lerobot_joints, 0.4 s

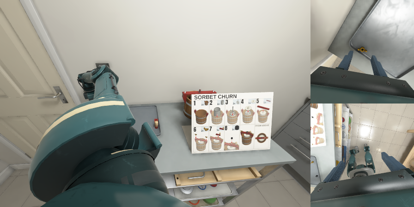R joints 111 31 -66 107 -60 115 -93, 337 -104 376, 0 0 -100, 0 -100 0, 110. L joints 118 80 96 38 -120 -74 -111, -20 812 75, 0 0 -100, 4 -100 0, 54. Torso joints 457. Base. Head 62 35. Camera 71 78 513, 39 73 -57, 88 -47 0
{"right_j1.pos": 110.7, "right_j2.pos": 30.6, "right_j3.pos": -66.5, "right_j4.pos": 107.0, "right_j5.pos": -60.2, "right_j6.pos": 115.1, "right_j7.pos": -92.9, "right_grip.pos": 100, "left_j1.pos": 117.8, "left_j2.pos": 80.2, "left_j3.pos": 95.9, "left_j4.pos": 38.0, "left_j5.pos": -120.0, "left_j6.pos": -74.1, "left_j7.pos": -111.2, "left_grip.pos": 49, "t1.pos": 456.9, "forward.pos": 0.0, "left.pos": 0.0, "turn_left.pos": 0.0, "pan.pos": 62.1, "tilt.pos": 34.5}

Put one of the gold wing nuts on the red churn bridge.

{"right_j1.pos": 110.8, "right_j2.pos": 30.5, "right_j3.pos": -66.5, "right_j4.pos": 106.9, "right_j5.pos": -60.2, "right_j6.pos": 115.1, "right_j7.pos": -92.9, "right_grip.pos": 100, "left_j1.pos": 117.5, "left_j2.pos": 80.8, "left_j3.pos": 98.4, "left_j4.pos": 37.5, "left_j5.pos": -121.9, "left_j6.pos": -72.8, "left_j7.pos": -110.6, "left_grip.pos": 49, "t1.pos": 456.8, "forward.pos": -0.2, "left.pos": 0.0, "turn_left.pos": 0.0, "pan.pos": 62.0, "tilt.pos": 34.5}
